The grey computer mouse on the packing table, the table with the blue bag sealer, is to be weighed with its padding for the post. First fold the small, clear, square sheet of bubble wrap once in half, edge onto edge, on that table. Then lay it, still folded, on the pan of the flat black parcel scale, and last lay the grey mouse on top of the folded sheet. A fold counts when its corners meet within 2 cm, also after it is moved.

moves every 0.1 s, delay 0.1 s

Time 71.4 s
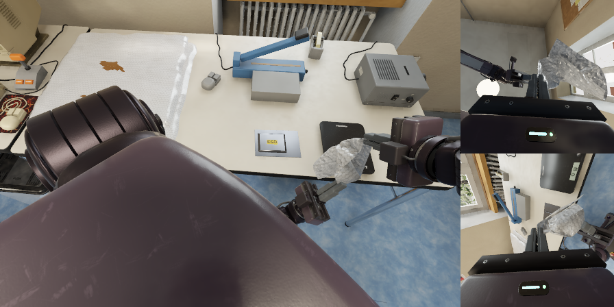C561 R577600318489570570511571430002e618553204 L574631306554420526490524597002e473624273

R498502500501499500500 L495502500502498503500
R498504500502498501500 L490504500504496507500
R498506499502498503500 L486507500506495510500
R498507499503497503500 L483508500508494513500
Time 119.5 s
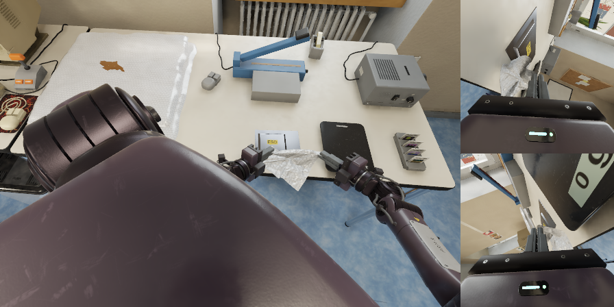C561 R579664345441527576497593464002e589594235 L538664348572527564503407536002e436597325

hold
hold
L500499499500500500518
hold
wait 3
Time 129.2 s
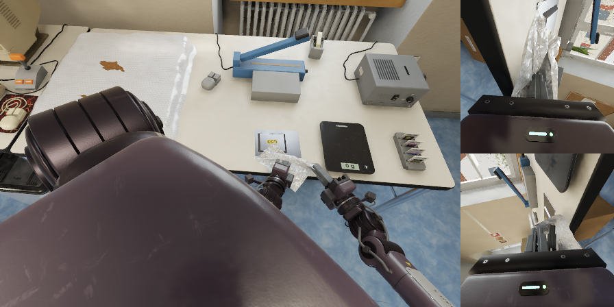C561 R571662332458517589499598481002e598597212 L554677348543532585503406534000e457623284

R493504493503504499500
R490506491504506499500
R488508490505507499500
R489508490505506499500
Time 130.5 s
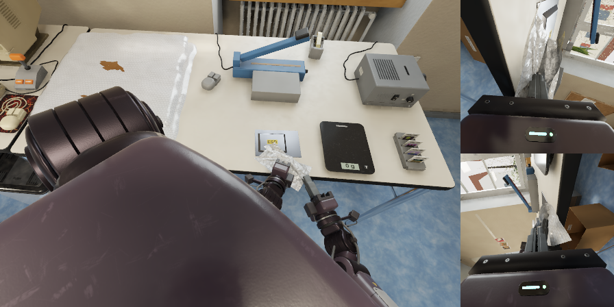C561 R564668326473508596499600491002e591607206 L554677348543532585503406534000e457623284

L496498495502503498500
L493496491505506496500
L492496490506507496500
L494497491506506497500
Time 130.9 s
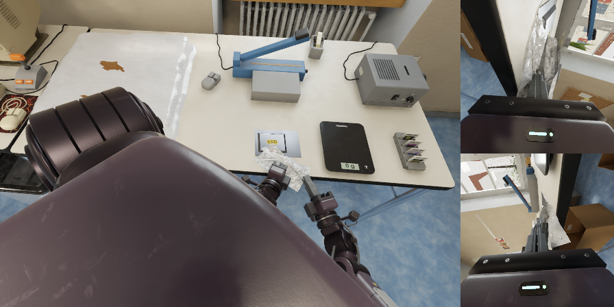C561 R564668326473508596499600491002e591606206 L552676345550525583502404528000e453622285

L495499494505505498500
L497499495503503499500
L498499497501502500500
hold
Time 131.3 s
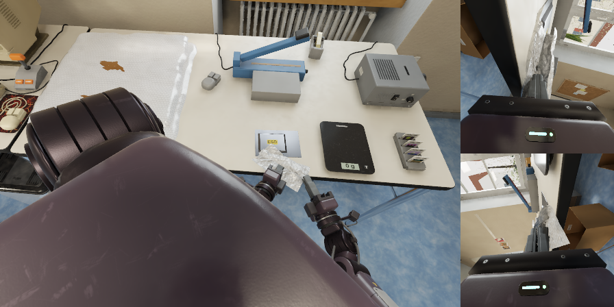C561 R564668326473508596499600491002e591606206 L551675343554520581501403523000e451621286

hold
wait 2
L499501499
L499502499
L500502500
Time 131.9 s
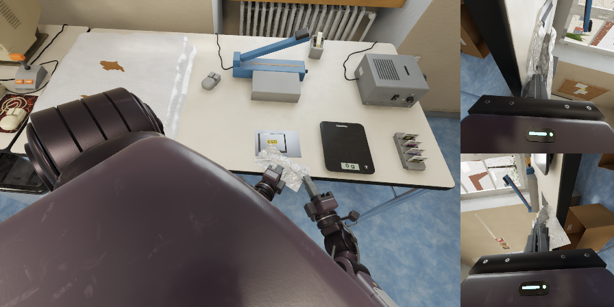C561 R564668326473508596499600491002e591606206 L550676343555520581502403523000e450621286

L500502500
L500502499
L499499499
hold
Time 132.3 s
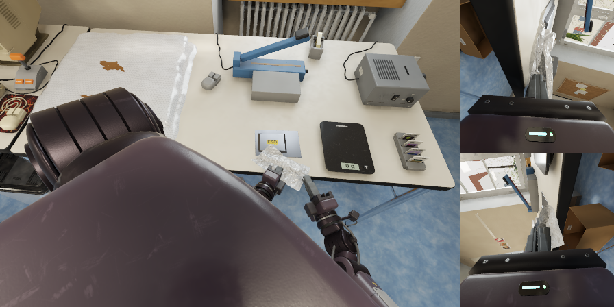C561 R564668326473508596499600491002e591606206 L550677343555520581501403523000e451621286

hold
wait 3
R499500499
R498502498502501500500
R496506496504502500500
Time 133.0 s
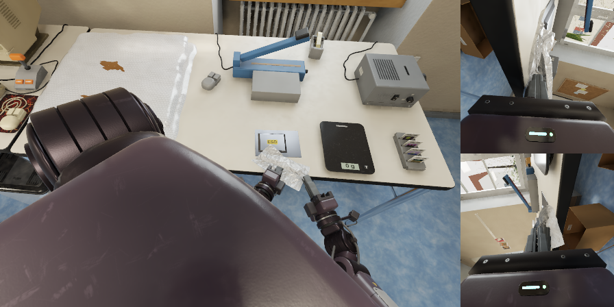C561 R564668326473508596499600491002e590607206 L550676343555520581502403523000e451621286

R494509494505503499500
R493511493506504499500
R494511493507504499500
R495509493506504499500
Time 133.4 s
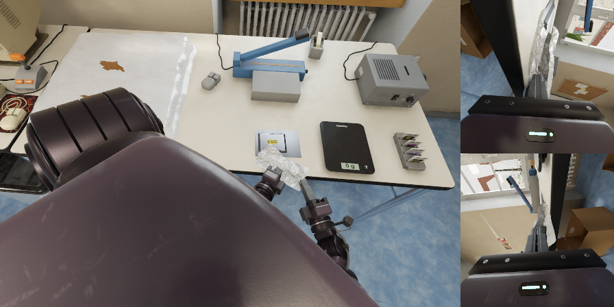C561 R562673323478500597500600500002e580614207 L550676343555520581502403523000e451621286

R496507495504503500500
R497504497503502500512
R498502498
hold
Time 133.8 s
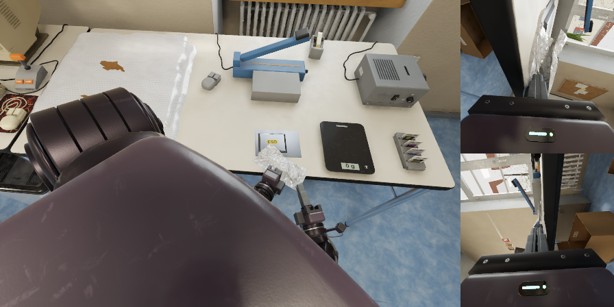C561 R560676321481495598500600505002e574616208 L550676343555520581502403523000e451621286

hold
hold
hold
R500499498
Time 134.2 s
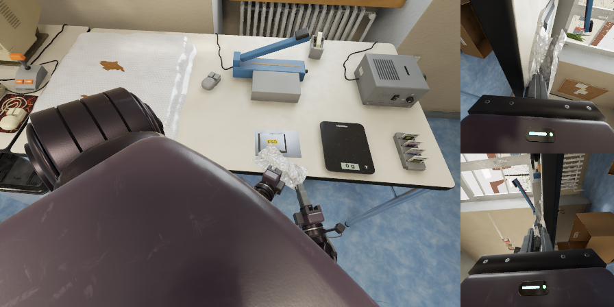C561 R560676321482495598500600505014e574616208 L550676343555520581502403523000e451621286

R500500493
R501500487
R502500484
R503500483
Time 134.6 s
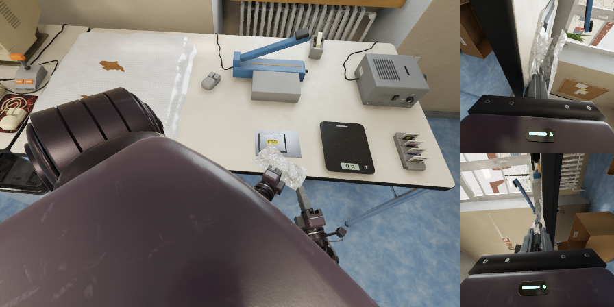C561 R561676317482495598501600505014e576616204 L550676343555520581502403523000e451621286

R502500486
R501500490
R500499495
hold
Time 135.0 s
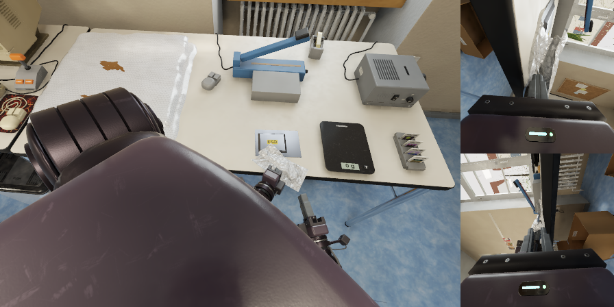C561 R562676312482495598500600505014e578616201 L550676343555520581502403523000e451621286

hold
R499501500500500500530
R498503500
R498504500
R498504500
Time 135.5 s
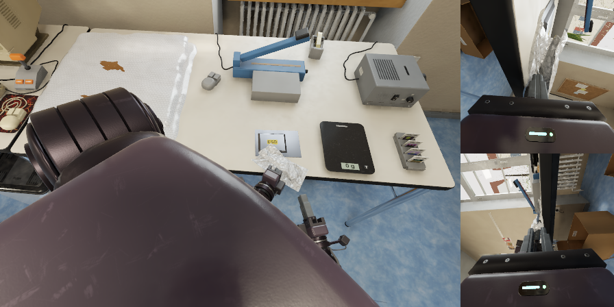C561 R562677313481495598500600505022e576616201 L550676343555520581502403523000e451621286

R498504500
R499503501
R499501504
R498500507
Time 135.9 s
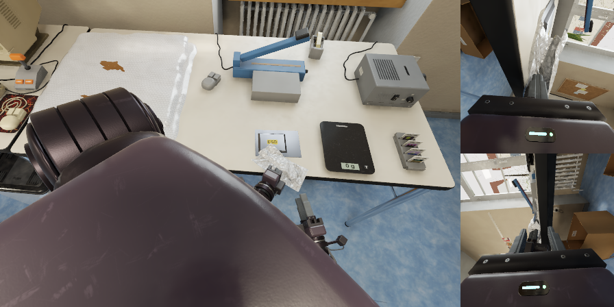C561 R561679313482495598500600505044e574617203 L550676343555520581502403523000e451621286

R497500511
R498500513
R497500512
R498500510
